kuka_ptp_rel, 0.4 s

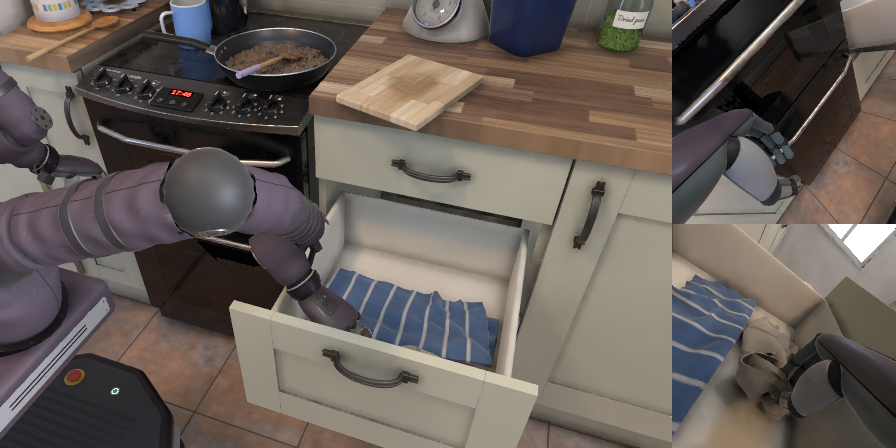R joints 86 43 47 112 63 -67 -45, 314 -602 547, -1 -7 -100, -19 -98 7, 0, tips 16 38 140, 20 50 143, 3 42 140, -13 42 136, -27 44 121. L joints -27 32 2 137 48 -27 -49, 416 24 645, 0 0 -100, -93 37 0, 25, tips 15 -22 140, 21 -61 141, 4 -62 141, -13 -62 136, -27 -65 120. Torso joints 331. Camera -300 -817 1391, 72 26 -64, 34 -94 0

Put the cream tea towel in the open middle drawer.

R: PTP_REL {A1 -0.14, A2 1.57, A3 0.19, A4 0.14, A5 -0.61, A6 -1.01, A7 1.05}
L: PTP_REL {A1 -0.16, A2 -0.18, A3 -0.14, A4 0.00, A5 0.23, A6 0.17, A7 -0.19}
L: GRIP(25.1)
SET_torso({t1 -0.9})
